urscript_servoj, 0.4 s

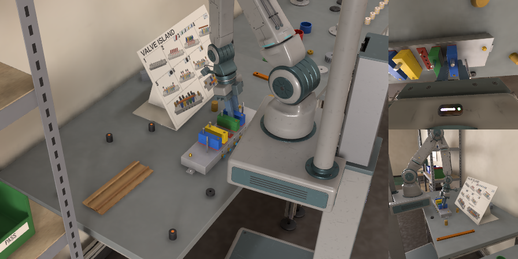R joints 16 34 -11 142 7 19 -23, 275 -128 69, -25 5 -97, -18 -98 0, 21. Torso joints 602. Base. Camera -196 1277 1148, 32 -72 -62, -92 -40 0
servoj([0.2877, 0.5855, -0.1995, 2.4855, 0.1142, 0.3300, -0.4032])
rq_move(206)
set_torso([0.602])
set_base([0.000, 0.000, 0.0000])

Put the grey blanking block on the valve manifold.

servoj([0.2874, 0.5849, -0.2005, 2.4883, 0.1093, 0.3269, -0.4078])
rq_move(171)
set_base([0.000, 0.000, -0.0002])
